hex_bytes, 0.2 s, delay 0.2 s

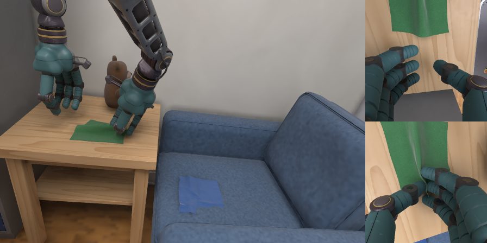R -170 485 786, -33 92 21, 16 -16 97, 0, tips 0 -15 232, 37 2 233, 0 13 235, -37 1 233. L -400 423 785, 1 100 0, -11 0 -99, 32, tips 0 32 232, 37 -29 234, 0 -29 234, -37 -29 235. Camera 1128, 7 47 88, 99 -15 0

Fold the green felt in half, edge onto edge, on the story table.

8078007F57E285B7F8FFE800800800800800800800800800800800800847845800800800800D72800800800800800800800800800800800800
